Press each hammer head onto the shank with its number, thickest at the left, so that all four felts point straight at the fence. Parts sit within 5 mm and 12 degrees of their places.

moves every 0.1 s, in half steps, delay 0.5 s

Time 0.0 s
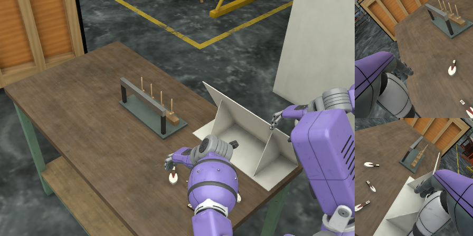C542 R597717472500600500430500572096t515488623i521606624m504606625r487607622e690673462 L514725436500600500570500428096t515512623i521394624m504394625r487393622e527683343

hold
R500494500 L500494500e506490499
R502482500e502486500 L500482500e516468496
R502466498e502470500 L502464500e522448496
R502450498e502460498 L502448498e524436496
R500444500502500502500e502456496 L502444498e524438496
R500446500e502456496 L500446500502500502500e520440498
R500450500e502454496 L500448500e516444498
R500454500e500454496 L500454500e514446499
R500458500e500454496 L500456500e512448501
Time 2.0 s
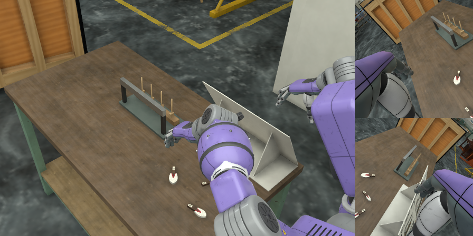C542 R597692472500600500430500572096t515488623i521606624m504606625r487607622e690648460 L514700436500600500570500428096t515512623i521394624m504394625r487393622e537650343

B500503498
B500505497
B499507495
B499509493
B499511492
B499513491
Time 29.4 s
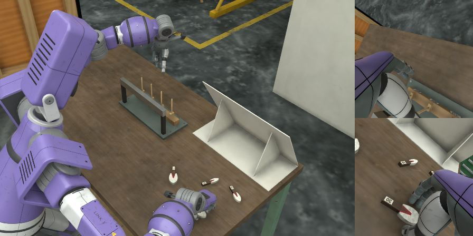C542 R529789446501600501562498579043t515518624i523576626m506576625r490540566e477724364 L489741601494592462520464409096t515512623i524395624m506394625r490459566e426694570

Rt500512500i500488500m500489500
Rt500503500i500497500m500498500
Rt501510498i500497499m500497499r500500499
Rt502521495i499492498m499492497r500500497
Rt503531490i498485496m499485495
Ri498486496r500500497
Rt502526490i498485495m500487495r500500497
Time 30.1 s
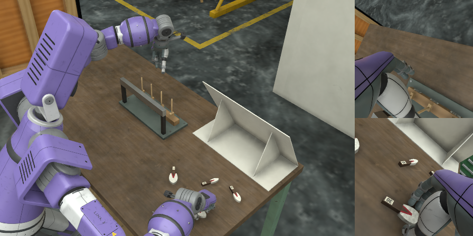C542 R529789446501600501562499579031t515523624i524568625m506569625r490540566e477724364 L489741601494592462520464409096t515512623i524395624m506394625r490459566e426694570

Rt502524491i499486496m500488496
Rt502523491r500500497
Rt502521493i499488497m500489497r500501497
Rt501519494i498489497m500490497
Rt501516495i498490498m500492497r500501497
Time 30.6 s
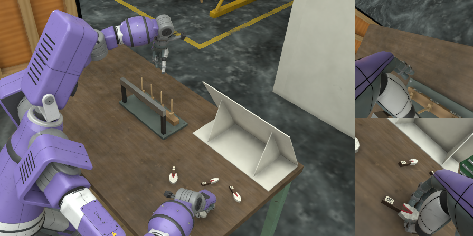C542 R529789446501600501562498579021t516531623i523567625m506567624r490540563e477724364 L489741601494592462520464409096t515512623i524395624m506394625r490459566e426694570

R500496500t501514496i499492498
R500486500t501513496m499494498r500501498
R500472500t501512496i499493498
R498462500i499494498r500501499
R498462502m500495498e501480494
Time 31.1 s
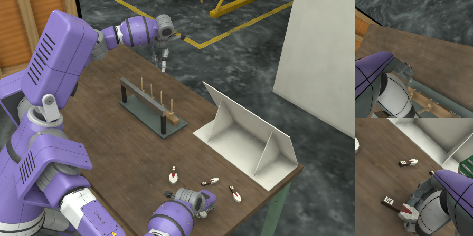C542 R529789446502600501562498579022t515530624i523567625m507567625r490541558e477724364 L489741601494592462520464409096t515512623i524395624m506394625r490459566e426694570

R498466502t501514496i499493498m500494498
R498472500t502517495i499492498m500493497
R498478500t502518495i499491498m500492497
R500490500t502519494i499490497m500491497
hold
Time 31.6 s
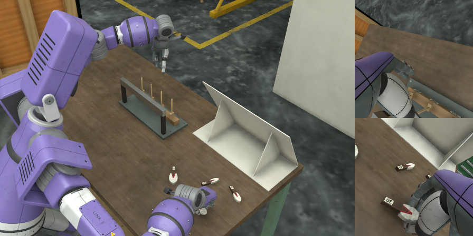C542 R529783446502600501562498579022t515529623i523567625m506566625r490543556e476722363 L489741601494592462520464409096t515512623i524395624m506394625r490459566e426694570

Rt501517494
R500500500
Rt501516495i499491498m499492497 Li500502501
R498494504500502504500 L500498498500504500500t500494501i500509501m500506500e494490503
R493488511501506508500 L499492492500512498500t500489501i500514501m500512500
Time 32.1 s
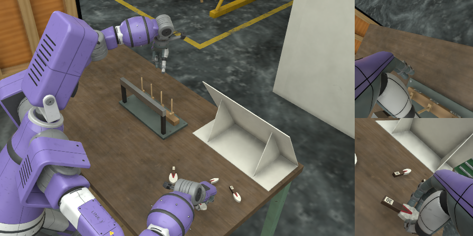C542 R528778447502600501562498579022t515530624i524567625m506567625r490543556e476719363 L489741601494592462520464409096t515512623i524395624m506394625r490459566e426695570

R488480517499510514500 L497484486502520496500t500489501i500512500m500512500
R484470524498516520500m500493498 L494478478501528494500t500487500i500510499m500512500
R482470526498518524500t502515496i499492498 L494480476501534492500t500487500i500511500m500512500
R482468526498518524500 L496480474499536492500t500487500i500512500m500512500
R482470526498518524500 L498478474499534494500t500487500i500513500m500512500
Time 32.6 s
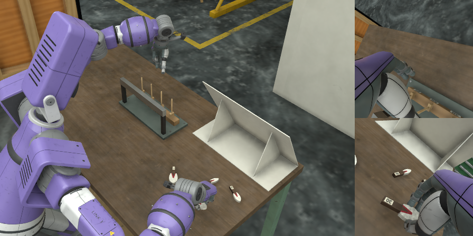C542 R528777447500600501562499578022t515530623i524566625m506566625r490543556e477720363 L489741600494592462518464409095t515509624i524401626m506397625r490459566e426694570

R482470526498520524500 L497478472499534494500t500489500i500512500m500512500
R482472526498520524500t501514496 L497480472501536492500t500490500i500505500m500512500
R482472526498518524500m500494498 L498482474501536492500t500493500i500504500m500505500
R483472528498518524500t501513496i499493498 L499482472499534492500t500498500i500502500m500504500
R483472528498518524500e519492530 L499482470499534494500t500501500i500501500m500501500
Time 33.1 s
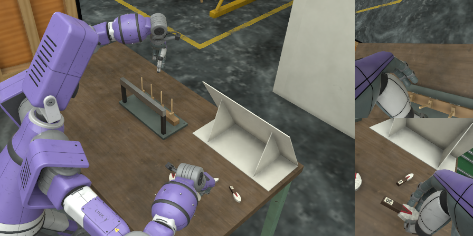C542 R523770453482598501572512569022t515530624i524566625m506566625r490543556e481721367 L488736595489593465491464407056t515489624i524420625m506417625r490459566e417692574

R483472528498518524500 L499484468499536494500t500497499i500503499m500504499r500500499
R483476528498518524500 L499486468499534492500t500498500i500501500m500501500r500501500
R481482528498518524500 L499494468499534494500t500496500i500502500m500502500r500500499
R483478530498518524500 L499486468501534492500t501492499i499504500m500503499r500500497
R483478528498518524500 L499486468501534492500t500500501i500499500m500499500r500500501
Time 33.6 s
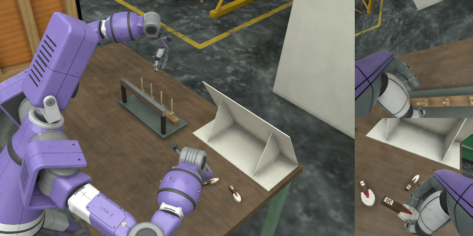C542 R518763460461592505578530555022t515529624i524566625m506566625r490543556e487721374 L487731588485594470461467414034t515478624i524429625m506429625r490459566e410691577

R481480528498518524500 L499488468499534492500t500502500r500500501
R481480530498518524500 L501490466499536494500
R481482530498518524500 L501494466499536494500
R483484528498518524500 L501496466499534494500
R481486528498520524500 L501498466499534492500
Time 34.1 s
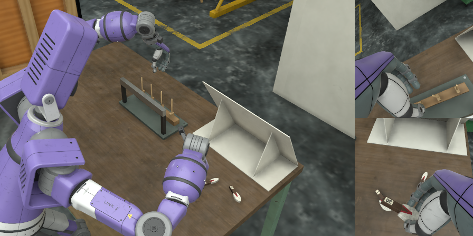C542 R512756467444582511577547542022t515529624i524566625m506566625r490543556e491720382 L487728580483596476435471430025t516473624i523433625m506433625r490460564e406690579

R481486530498520524500 L501500466501534492500
R481486532498518522500 L501500464501534492500
R481484532498518524500 L500500462499536494500
R481486530500518524500 L500500462499536494500
R481486532500518524500 L502500462499536494500e498500500
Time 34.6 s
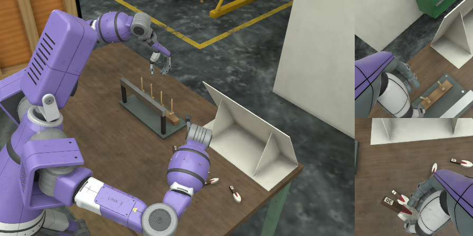C542 R507751475430568520571564529022t515529624i524566625m506566625r490543556e495720389 L487726571482597482415476454031t515476624i524430625m506430625r490460566e403691580

R481488532498518524500 L504500461501534492500
R481486534498520524500 L504500459501534492500
R479490534498520524500 L504504457499536494500
R481486534498518524500 L504498457499536492500
R481488534498518524500 L504500455499534492500
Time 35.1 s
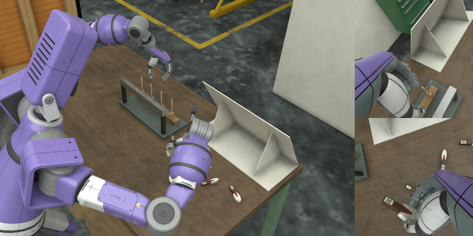C542 R502747483421553532560578517022t515529624i524566625m506566625r490543556e497721395 L487726562484598488403482483031t515476624i524430625m506430625r490460566e401693581

R483488534498518524500 L504502457501534492500
R481490536498520524500 L504502455501536494500
R481490536500520524500e507506513 L506500455499534494500
R481490536500518524500 L506500455499534494500e518500494
R481492536498518524500e504508516 L506502453499534492500
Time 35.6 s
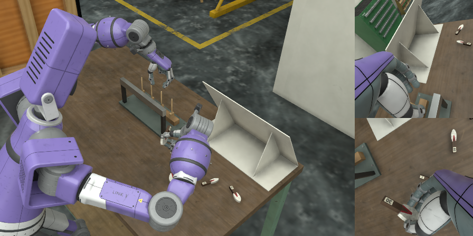C542 R496743492418536544544590507022t515529624i524566625m506566625r490543556e498722400 L489726552488599494402488513031t515476624i524430625m506430625r490460566e402694581

R482488538498518524500 L508498453501536492500
R479500536498518524500 L508512453501536494500e525508492
R482488538500520522500 L508498453501534492500
R483494534498518522500 L506504455499532494500
R485500532498516520500 L506506459500528496500
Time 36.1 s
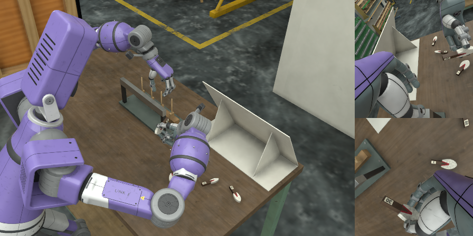C542 R492739502420520557524597500022t515529624i524566625m506566625r490543556e499724404 L490726541492600498410494542031t515476624i524430625m506430625r490460566e406697580

R488498525500512516500 L507502469500522496500
R492498517501508510500 L504500480500516496500
R495498509501504506500 L501500488
hold
hold
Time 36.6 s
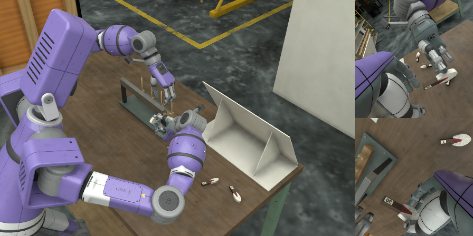C542 R487737511428505569503600496022t515529624i524566625m506566625r490543556e499726408 L492727529498600500426498567031t515476624i524430625m506430625r490460566e412697578

L500502500
L498508500
L498514498500502500500
L496522496
L493528495500500500500
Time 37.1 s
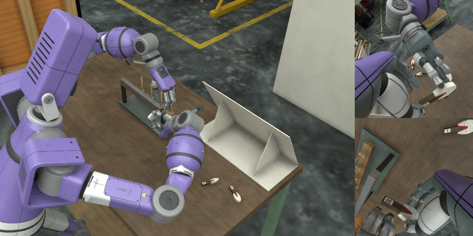C542 R486737515432500573496600496022t515529624i524566625m506566625r490543556e498728410 L493727525500600500433500574031t515476624i524430625m506430625r490460566e415698576

L493528495
Rt501514496i498492498 L493524495
L496516496
L498510498
L500506498
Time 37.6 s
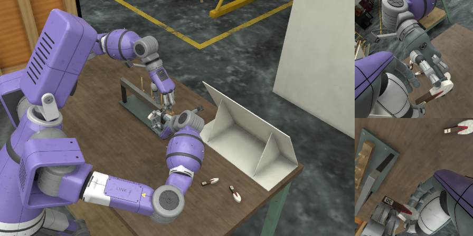C542 R486737515431500573496600496022t515529624i524566625m506566625r490543556e498728410 L492730524500600500433500574031t515476624i524430625m506430625r490460566e415700577

hold
hold
hold
Lt500495500i500504500m500505500
hold
